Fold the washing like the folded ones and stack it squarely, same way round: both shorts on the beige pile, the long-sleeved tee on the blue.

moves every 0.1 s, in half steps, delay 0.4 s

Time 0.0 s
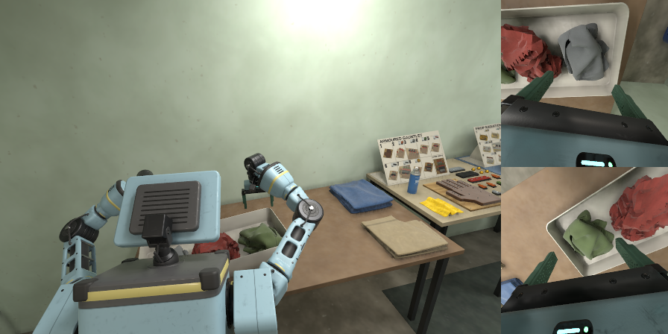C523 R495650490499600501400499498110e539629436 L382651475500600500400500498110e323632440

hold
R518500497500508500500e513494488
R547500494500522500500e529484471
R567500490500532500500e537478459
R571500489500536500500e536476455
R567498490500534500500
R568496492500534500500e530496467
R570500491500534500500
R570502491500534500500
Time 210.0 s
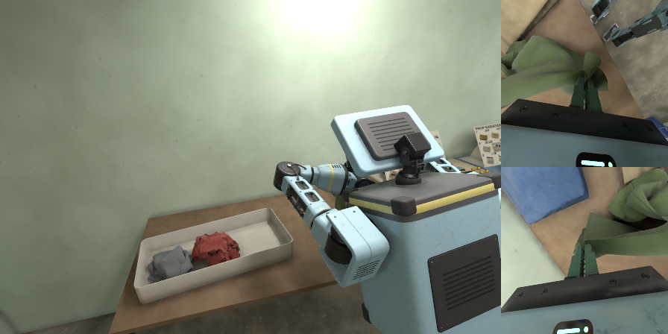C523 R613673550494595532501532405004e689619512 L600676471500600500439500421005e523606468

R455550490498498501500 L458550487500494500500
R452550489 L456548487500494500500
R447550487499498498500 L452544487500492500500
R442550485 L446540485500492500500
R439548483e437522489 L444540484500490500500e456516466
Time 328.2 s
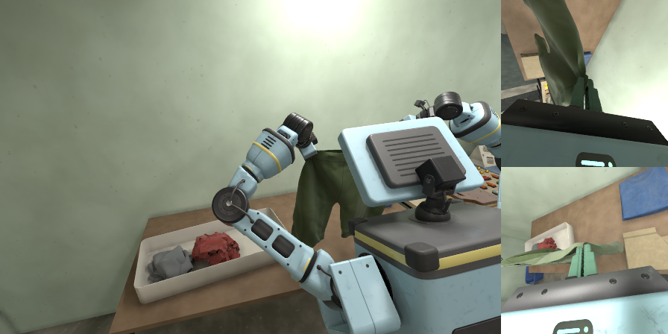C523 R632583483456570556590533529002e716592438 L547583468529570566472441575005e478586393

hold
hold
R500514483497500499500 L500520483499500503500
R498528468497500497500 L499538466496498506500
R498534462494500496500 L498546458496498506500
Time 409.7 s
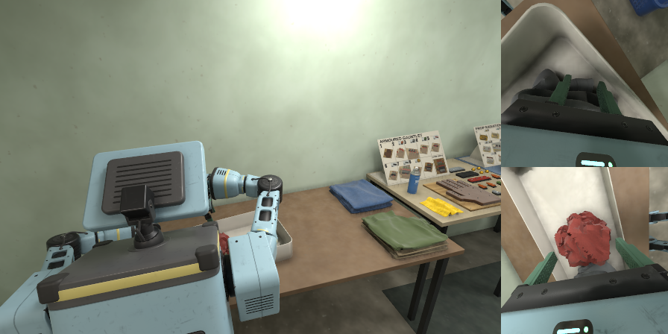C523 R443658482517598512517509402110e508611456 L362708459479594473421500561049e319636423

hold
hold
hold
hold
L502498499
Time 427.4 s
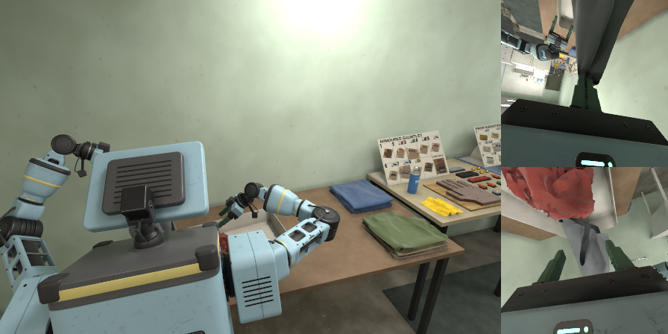C523 R449656476421562499501500400075e553634430 L373577475576554537456500590003e305603408

hold
hold
hold
hold
hold
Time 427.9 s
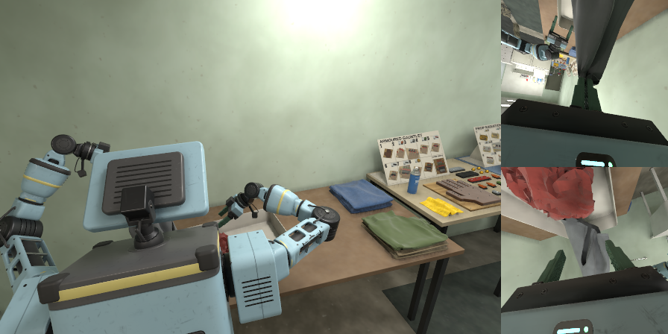C523 R449656476421562499501500400075e553634430 L373577475576554537456500590003e305603408

hold
hold
hold
hold
hold
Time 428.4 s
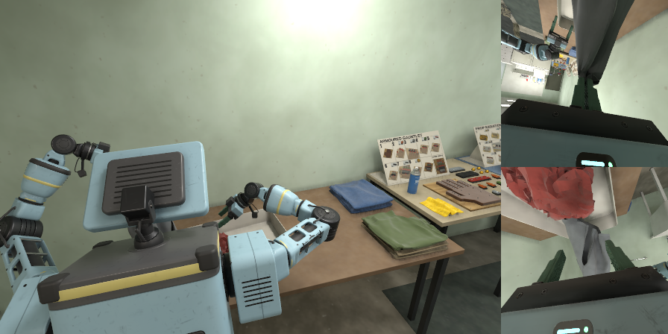C523 R449656476421562499501500400075e553634430 L373577475576554537456500590003e305603408

hold
hold
hold
hold
hold
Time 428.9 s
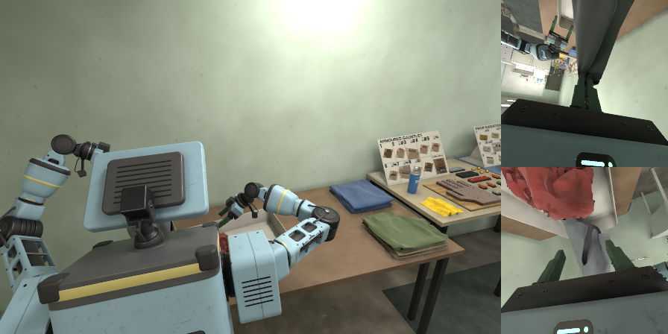C523 R449656477421562499501500400075e553634430 L373577475576554537456500590003e305603408

hold
hold
hold
hold
hold
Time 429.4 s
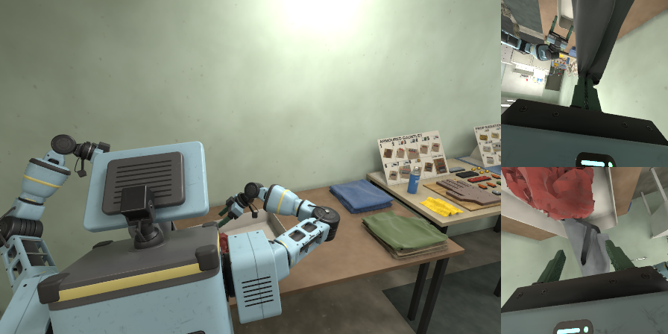C523 R449656477421562499501500400075e553634430 L373577475576554537456500590003e305603408

hold
hold
hold
hold
hold
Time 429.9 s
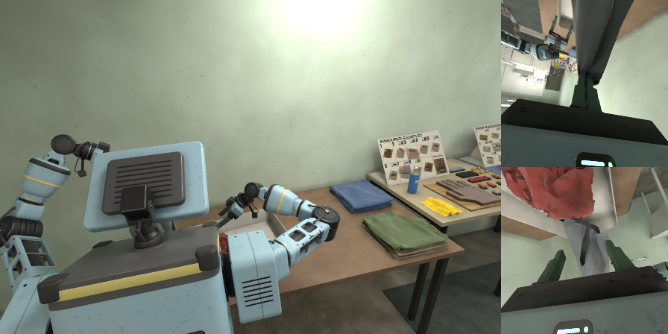C523 R449656477421562499501500400075e553634430 L373577475576554537456500590003e305603408

hold
hold
hold
hold
hold
hold
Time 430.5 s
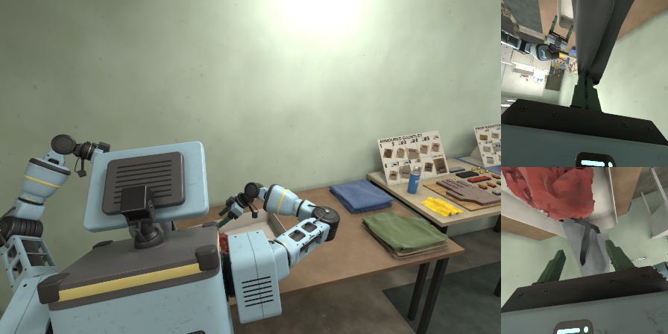C523 R449656477421562499501500400075e553634430 L373577475576554537456500590003e305603408

hold
hold
hold
hold
hold
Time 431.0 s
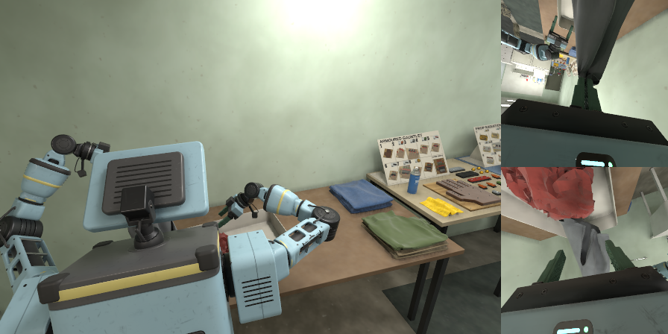C523 R449656477421562499501500400075e553634430 L373577475576554537456500590003e305603408

hold
hold
L500490500509504505500
L499480498515508511500
L501476497518508512500
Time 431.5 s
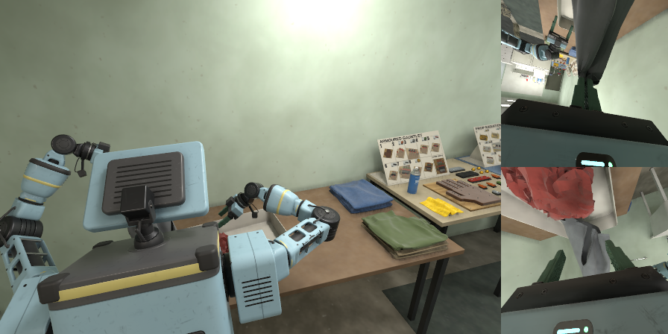C523 R449656477421562499501500400075e553634430 L373577475576554537456500590003e305603408

L502476499518506512500
L501476502519506514500
L500476500519508514500
L500476500518508512500
L500476500518508512500
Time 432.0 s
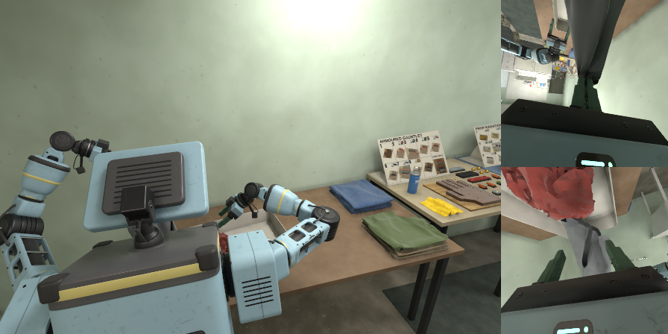C523 R449656476421562499501500400075e553634430 L373574475573555539461487591003e307599409

L500476500518508512500
L502476499518506512500
L499476498519506514500e507478495
L499476498519508514500
L502474499518508512500
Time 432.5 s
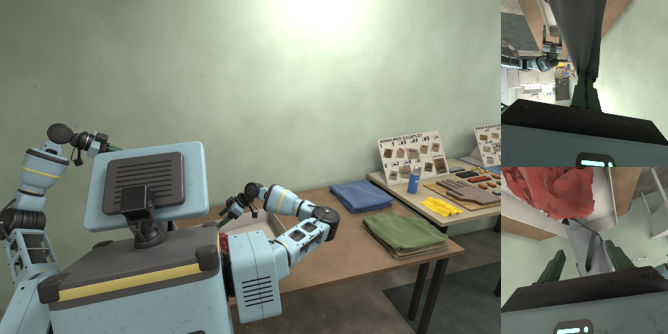C523 R449656476421562499501500400075e553634430 L373568475569558544470468590003e310595409

L503478501518508512500
L501484502517508515500
L500492500516510517500
R501500497 L499498498514510518500
L499498498514510518500
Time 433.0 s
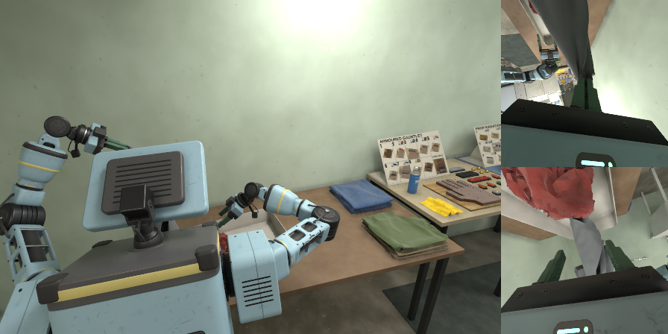C523 R449656476421562499501500400075e553634430 L373561475565558548481451585003e313590409

R500500500 L499498498514510518500
L499498498514510518500
L500498500514512518500
L502498499514512518500
L502498499515510520500
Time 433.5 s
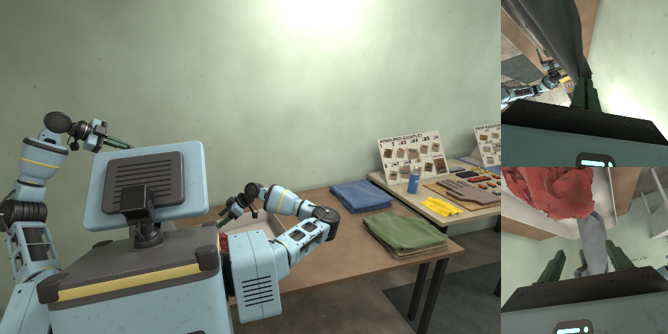C523 R449656476421562499501500400075e553634430 L373560475560562551498437578003e315588409

L499498498515510520500
L499498498514510518500
L497498499514510518500e500492494
L500498500516512517500
L500496500516512517500
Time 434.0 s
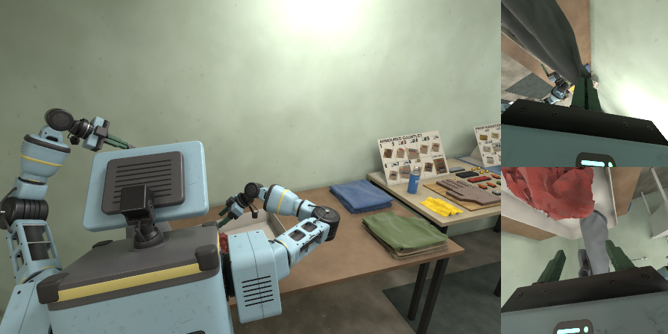C523 R449656476421562499501500400075e553634430 L373559475554565553517429568003e317586409

L500498500514510518500
L500496500514510518500
L500496500514510518500
L500498500514510518500
L500498500515510520500
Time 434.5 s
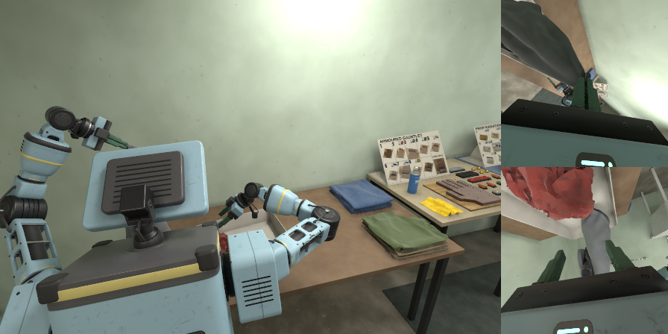C523 R449656476421562499501500400075e553634430 L373559475548566557536425556003e317584409

L500498500515512520500
L500496500514512518500
L499496498514510518500
L499496498514510518500
L500496500514510518500
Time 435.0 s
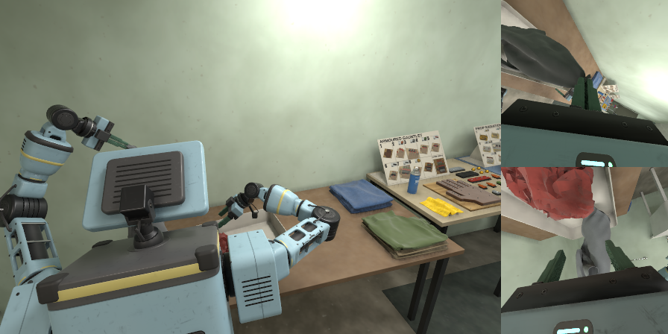C523 R449656476421562499501500400075e553634430 L373559475542567561554427542003e317583408

L500496500516510517500
L500496500516512517500
L500496500514512518500e495496493
L500496500515510520500
L502496499515510520500
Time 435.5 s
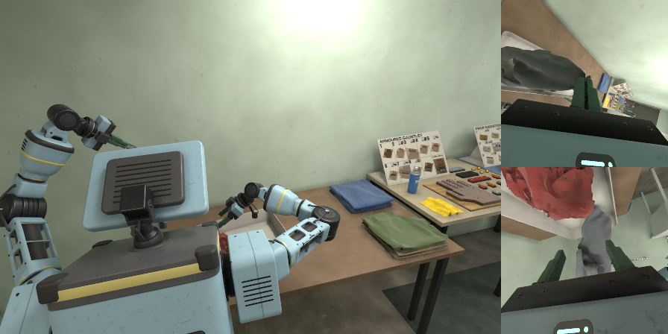C523 R449656476421562499501500400075e553634430 L373558475537566566570434527003e317583408

L502500499514510518500
R500500500 L502514499510510513500
L499530498506508509500
L497538499502506506500
L499538498502506506500
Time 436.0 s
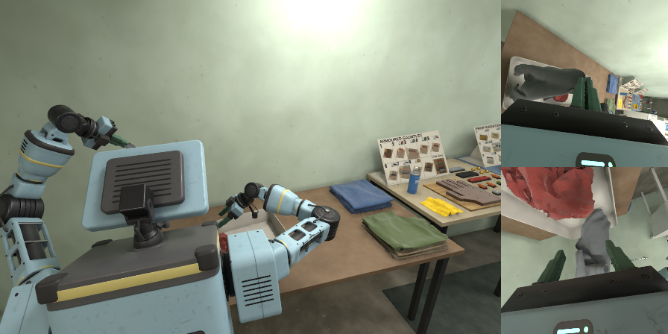C523 R449656476421562499501500400075e553633430 L373557475533563571583445511003e316583407

L502536499502506506500
L502534499502504506500
L500522500501502504500
hold
hold
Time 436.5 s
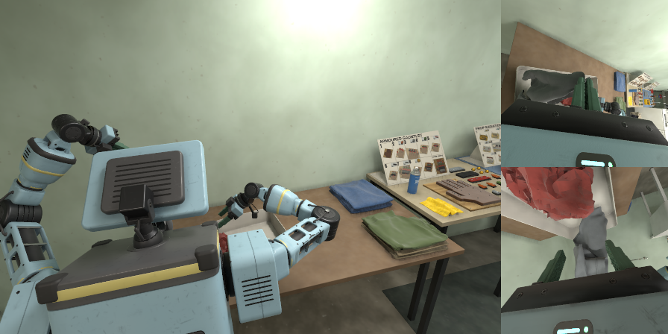C523 R449656476421562499501500400075e553633430 L373566475532562571587451503003e311589407

hold
hold
hold
hold
hold
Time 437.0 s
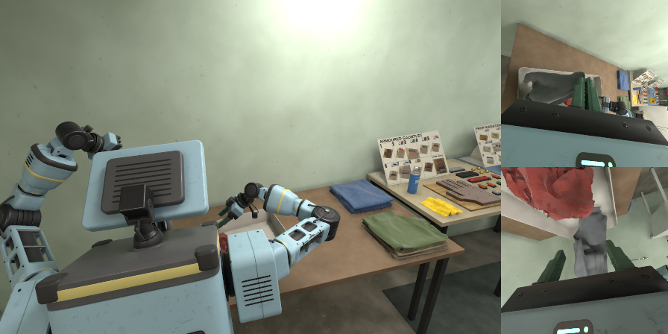C523 R449656476421562499501500400075e553633430 L373570475532562571588453502003e310591407

hold
hold
hold
hold
hold
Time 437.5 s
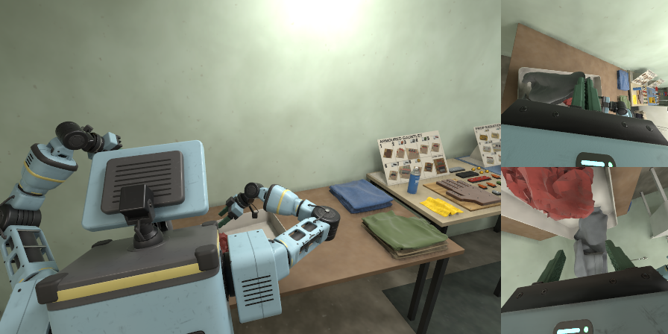C523 R449656476421562499501500400075e553633430 L373570475532562571588453502003e310591407

hold
hold
hold
hold
hold
hold
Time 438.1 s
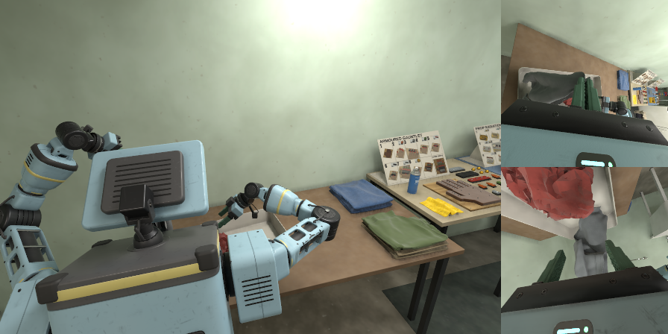C523 R449656476421562499501500400075e553633430 L373570475532562571588453502003e310591407

hold
hold
hold
hold
hold
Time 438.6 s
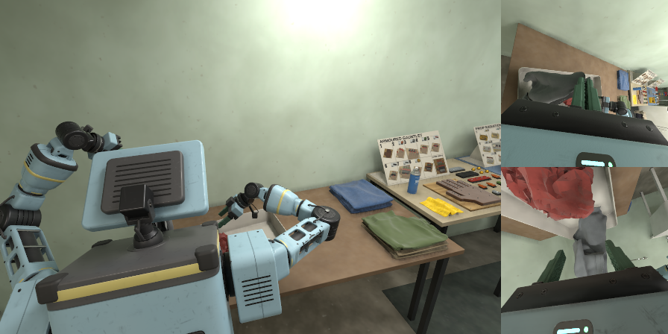C523 R449656476421562499501500400075e553633430 L373570475532562571588453502003e310591407

hold
L499498503 B499500500
L499498507 B497499500
L497498510 B495499500
L496498510 B493498500
L493498514e499498498 B491498500
L492500518 B490497501
L491498521 B488497501
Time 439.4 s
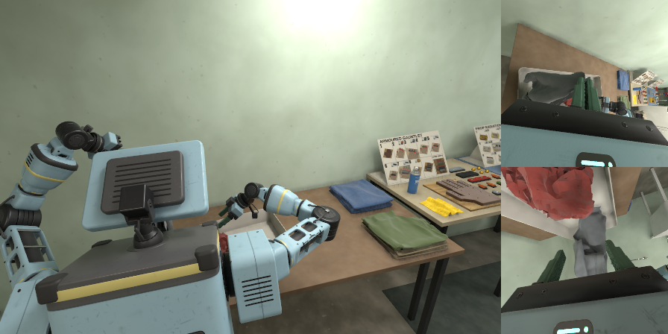C523 R450656476421562499501500400075e553633429 L373570476532562571588453502003e311591406

L490500523 B487496501
L491498525503502501500 B486496500
L491498525 B486496500
L490500528 B485496501
L486498529 B484496501
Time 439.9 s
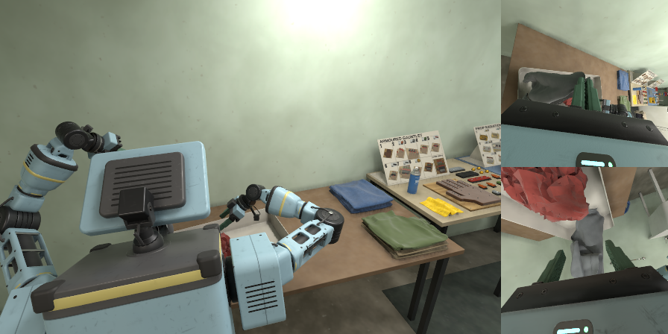C523 R452656471421562499502500400075e555633423 L373570476532562571588453502003e314591401

L486498529 B484496501
L488498529 B485496500
L488498529 B485496500
L489500530 B485496501
L489498526 B485496501
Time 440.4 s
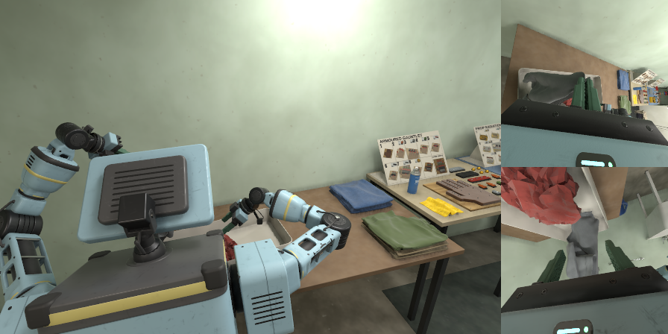C523 R455656463421562499502500400075e559633416 L373570476532562572588453501003e320591396

L490498523 B487497501
L491498521 B488497500
L489500522 B489497500
L493500520 B490497500
L495498515 B492498501
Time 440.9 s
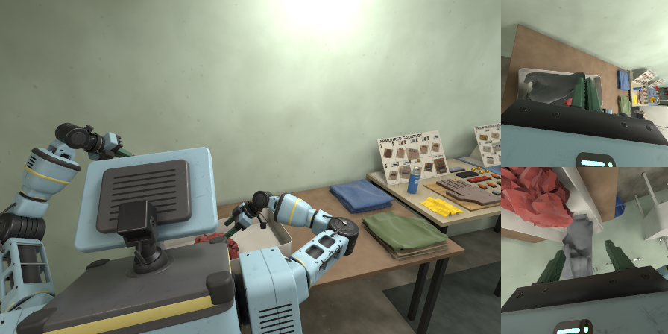C523 R458656456421562499502500400075e562633409 L373570475532562572588453501003e326591391

L496498510 B494498500
L495500509 B496499500
hold
hold
hold
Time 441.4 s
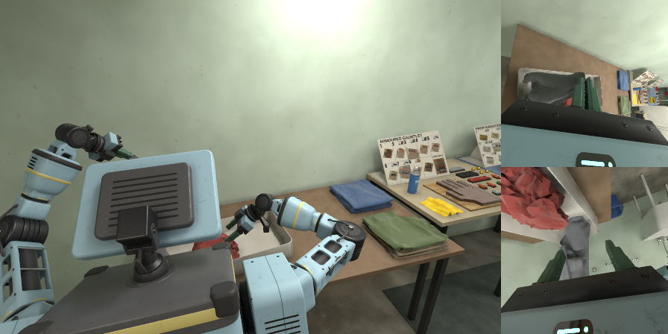C523 R460656451421562498502500400075e564633404 L374570475532562572588453501003e331591388

hold
hold
hold
hold
hold
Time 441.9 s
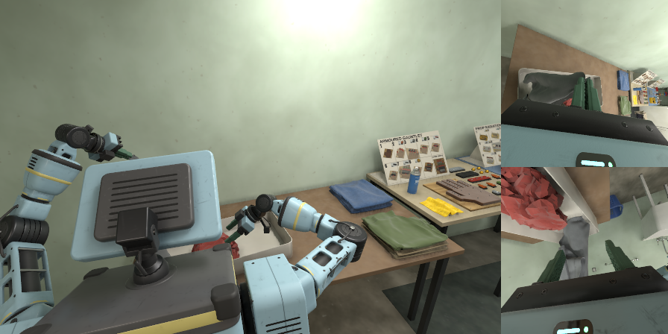C523 R460656450421562498502500400075e564633404 L374570476532562572588453501003e331591388

hold
hold
hold
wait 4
R474498500502512506500
R446496500503524512505
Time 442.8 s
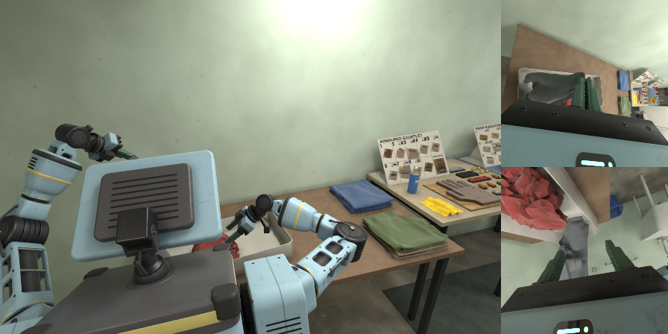C523 R461656450421562498502500400075e564633404 L374570476532562572588453501003e331591388

R432494497504530516500
R433492499505530517503
R436494498505530517500
R440494496504528516500
R441496493504528516500
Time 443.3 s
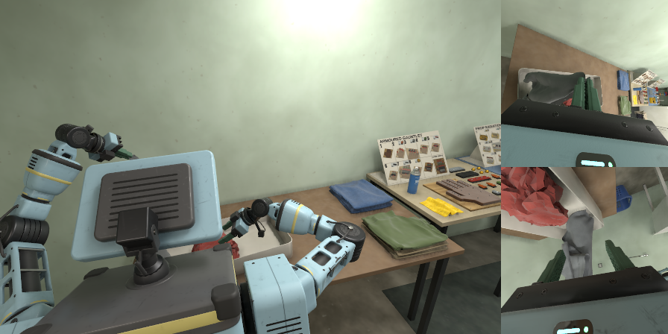C523 R451655450418556511488502401080e563634406 L374570476532562572588453501003e331591388

R440498496504528516500e457550526
R439496499504528516500
R440494500504530516505
R441494502506530515500
R443494503508530514497
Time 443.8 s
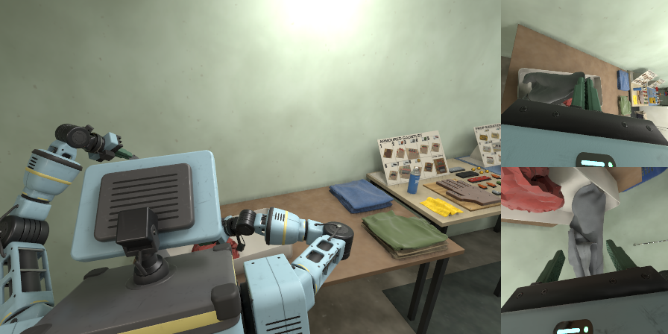C523 R435654449417543535462502407078e555640412 L374570475532562572588453501003e331591388

R443496503511528511500
R445498503510528509500
R446498505510528509500
R445498503511528511500
R445498503511526511500
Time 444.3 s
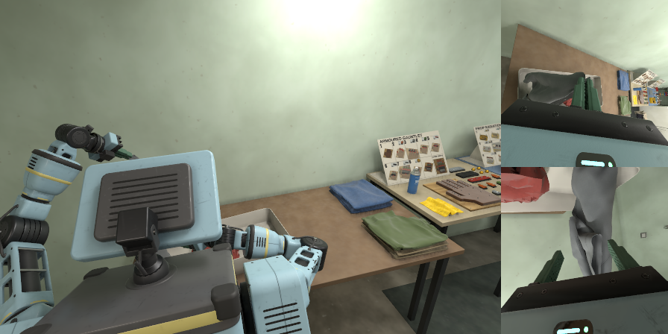C523 R419653450424530558439501420080e534658418 L374570476532562572588453501003e331591388

R445498503510526509500e405532493
R445498503510528509500
R446498500510526509500
R462500498507518506500
hold
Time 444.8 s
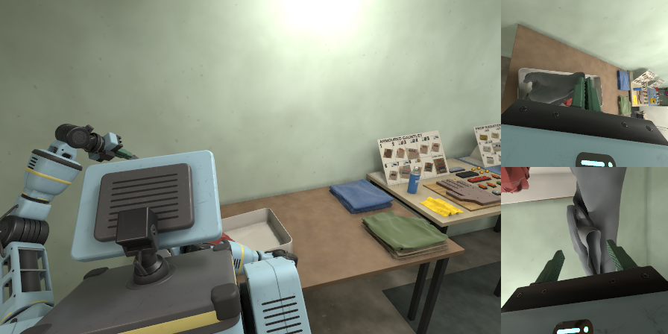C523 R404652451439518577422501438080e508671418 L374570476532562572588453501003e331591388

R500500500
hold
hold
hold
hold
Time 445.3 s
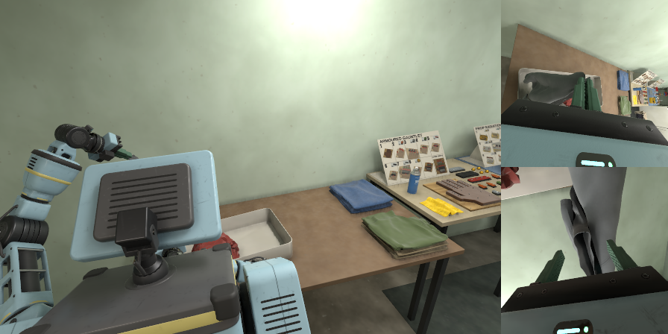C523 R396652451449512585414500449080e495674416 L374570476532562572588453501003e331591388

hold
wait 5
R500500500499500503496
R498502505494504513500
R493502509487508522496e484514487
R491502510483510528500
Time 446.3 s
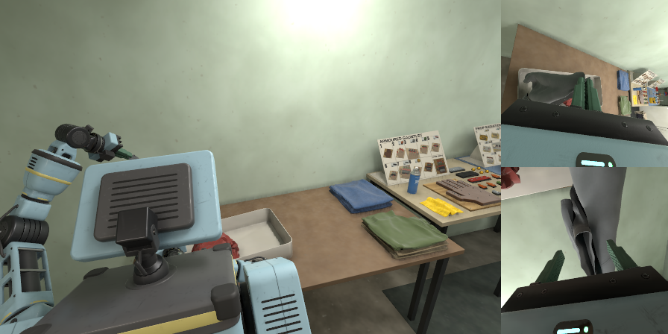C523 R396652451449512585414500449080e495674416 L374570476532562572588453501003e331591388

R491502510484510530496
R494504511486510529500
R494502511486508529496e481516484
R494502511483508528500
R493502514485508528500
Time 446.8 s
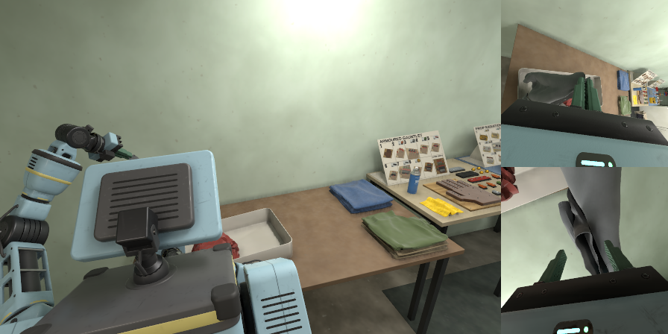C523 R395652454452511587413481455068e491678412 L374570476532562572588453501003e331591388

R489502520491506516500
R485504528
R485504532
R483506533e493486509
R483504533
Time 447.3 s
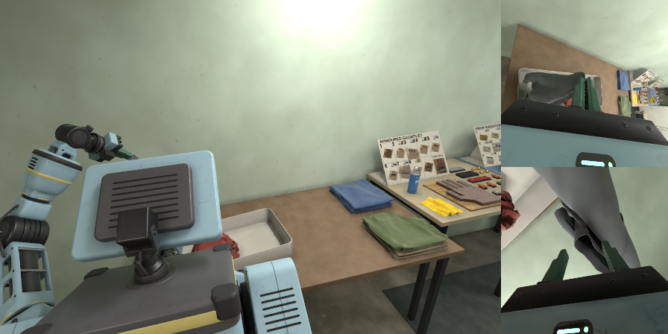C523 R393653457456511589418453466064e485682407 L374570476532562572588453501003e331591388

R485504532
R491504521
hold
hold
hold
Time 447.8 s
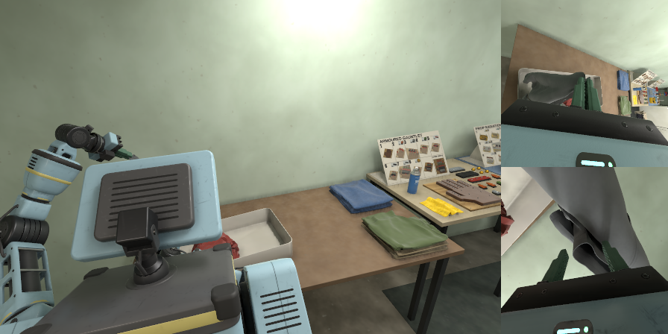C523 R388654466457511589418453467064e482679409 L374570476532562572588453501003e331591388

hold
hold
hold
hold
hold
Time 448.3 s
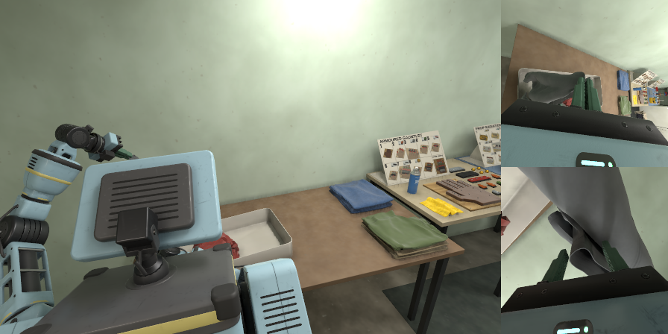C523 R388654468457511589418453466064e482678409 L374570476532562572588453501003e331591388

hold
hold
hold
hold
hold
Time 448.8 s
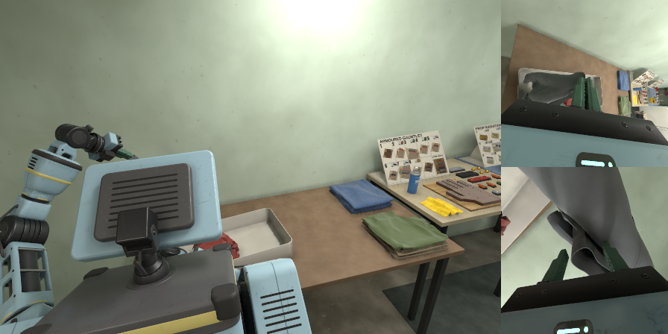C523 R388654468457511589418453466064e482678409 L374570476532562572588453501003e331591388

hold
hold
hold
hold
hold
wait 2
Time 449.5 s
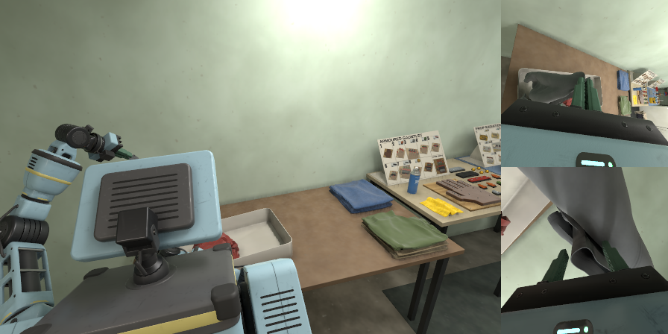C523 R388655468457511589418453466064e482678409 L374570476532562572588453501003e331591388

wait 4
R500500500501500502490
hold
R500500500
hold
R500500500500500500489
hold
hold
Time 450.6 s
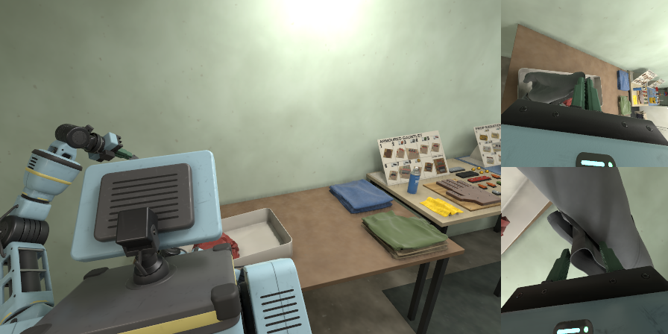C523 R388654468457511589419452466054e482679409 L374570476532562572588453501003e331591388

hold
R500500500500500500490
hold
R500500500500500500497
hold
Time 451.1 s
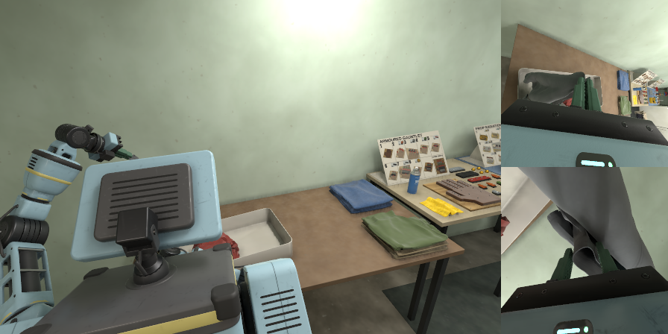C523 R388654468457511589419452466043e482679409 L374570476532562572588453501003e331591388

hold
hold
R500500500500500500491
hold
hold
hold
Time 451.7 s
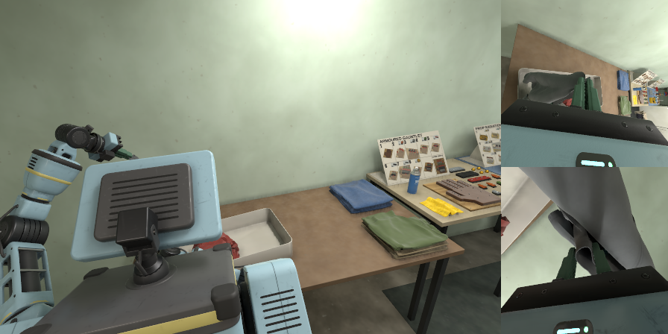C523 R388655468457511589419452466030e482679409 L374570476532562572588453501003e331591388

R499498498500500500490
hold
hold
hold
R502500499500500500495
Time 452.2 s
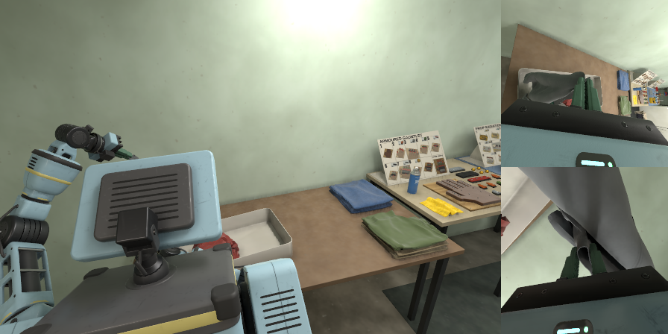C523 R388654468457511589419452466011e482679409 L374570476532562572588453501003e331591388

R502500499500500500495
hold
hold
hold
hold
hold
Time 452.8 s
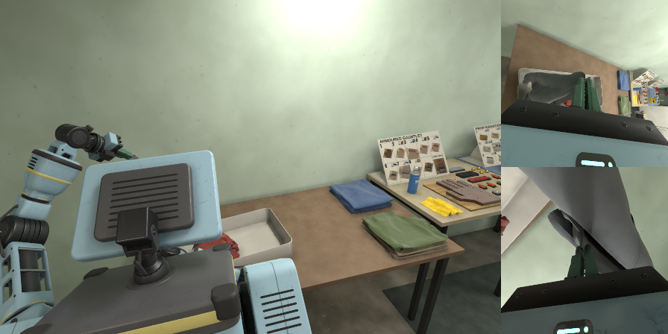C523 R388654468457511589419452466004e482679409 L374570476532562572588453501003e331591388

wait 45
R518488501498494494500 L500496496
R538476502498488490500e547484526 L501496493501500502500
R548468502499486487500 L501494491501498504500
R550468501499486487500 L501496491
R548466500500486489500 L499496492
R546466503500486489500 L499496492501500502500
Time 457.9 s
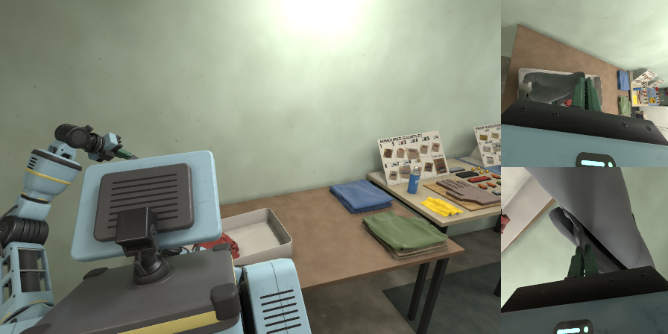C523 R391652468453513587419455463004e487677412 L374570475532562572589453501003e331591388

R547468505499486487500e559466528 L499494492
R547470505501488487500 L501494491501498504500
R542470503502486484500 L501496491501498504500
R533468502506486483500 L501496491500498504500
R532468504508486482500 L501496491500498504500
